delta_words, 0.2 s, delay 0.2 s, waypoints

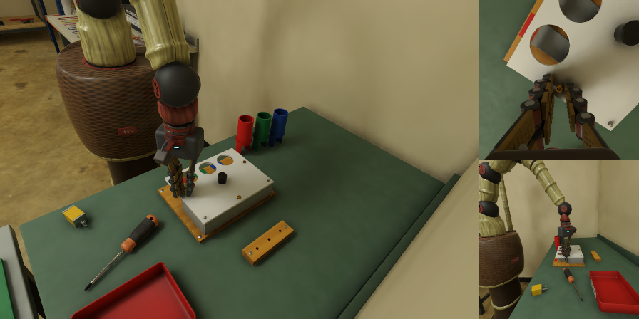R -99 497 463, -1 100 1, 98 1 -21, 15. Base. Camera 581, 6 64 76, 100 -9 0

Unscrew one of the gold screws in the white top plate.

R right 1 up 1 cw 29 B501500500
